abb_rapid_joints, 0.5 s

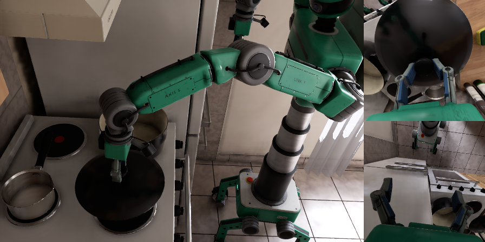R joints 168 -9 46 106 -3 -59 48, 329 21 298, 0 0 -100, 0 100 0, 116. L joints 120 14 -29 47 21 -72 -32, 643 561 188, 5 0 -100, 0 100 0, 37. Torso joints 379. Camera 465 1094 846, 3 -76 -65, -99 -10 7
T_ROB_R: MoveAbsJ [167.7,-8.7,45.9,106.0,-3.4,-59.0,48.2], vmax, fine, tool0;
T_ROB_R: g_MoveTo 116.0;
T_ROB_L: MoveAbsJ [120.1,13.8,-28.9,46.8,20.6,-72.0,-32.0], vmax, fine, tool0;
T_ROB_L: g_MoveTo 37.5;
Set_torso [379.1];

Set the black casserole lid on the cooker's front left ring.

T_ROB_R: MoveAbsJ [167.9,-8.5,45.9,106.5,-3.4,-58.8,48.2], vmax, fine, tool0;
T_ROB_L: MoveAbsJ [113.7,13.6,-25.1,53.4,21.7,-59.4,-32.9], vmax, fine, tool0;
T_ROB_L: g_MoveTo 0.2;
